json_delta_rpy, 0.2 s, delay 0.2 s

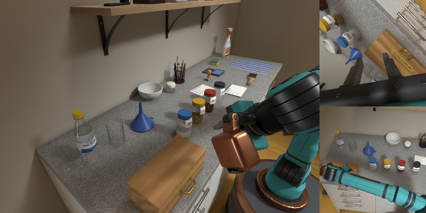R 316 534 196, 57 -20 -80, -60 56 -57, 45. Camera 212 925 530, 54 -65 -53, -78 -63 -1

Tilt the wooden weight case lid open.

{"arm": {"position": {"x": -10.2, "y": 12.7, "z": -20.1}, "rotation": {"roll": -4.2, "pitch": -3.6, "yaw": 6.8}, "grip": 0.29}}
